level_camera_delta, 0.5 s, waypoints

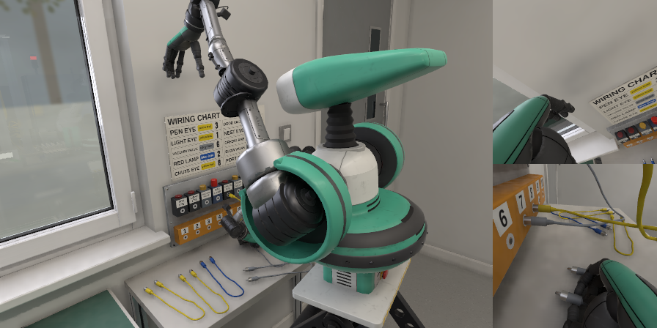R -22 669 1164, -17 86 49, 93 -3 36, 6, tips 17 32 106, 18 63 108, 6 43 74, -10 40 66, -21 39 60. L -178 -24 983, -2 100 2, 79 3 -61, 96, tips 15 12 123, 21 -106 124, 4 -106 125, -13 -107 122, -28 -104 102. Base. Camera 666, -1 27 96, 100 5 0

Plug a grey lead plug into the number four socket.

R497500499498500504501t500500500i500500500m500500501r500500500l500500500 L500500500 B500500500
